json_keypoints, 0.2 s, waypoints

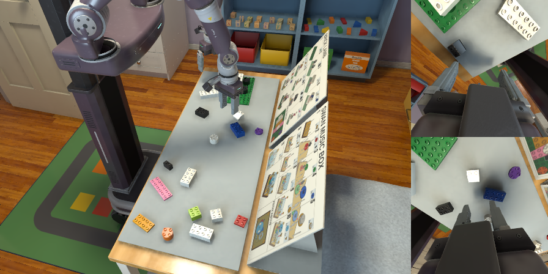R 439 -51 104, 1 0 -100, 87 -49 1, 46. L 287 243 84, -8 -2 -100, -68 -73 7, 94. Base. Camera 657 -958 873, -24 67 -70, 96 27 -6
{"right": {"points": [437.5, -51.9, 224.1, 410.0, -35.3, 103.9, 467.2, -67.6, 104.3]}, "left": {"points": [296.4, 244.8, 203.5, 247.9, 201.1, 87.8, 325.4, 284.5, 80.1]}, "base": [0.0, 0.0, 0.000]}

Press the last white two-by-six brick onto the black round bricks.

{"right": {"points": [443.2, -118.8, 221.7, 418.6, -98.3, 101.5, 468.9, -140.6, 102.0]}, "left": {"points": [300.4, 228.7, 202.9, 249.9, 187.7, 87.1, 332.2, 266.3, 79.5]}, "base": [-0.1, -0.1, 0.000]}
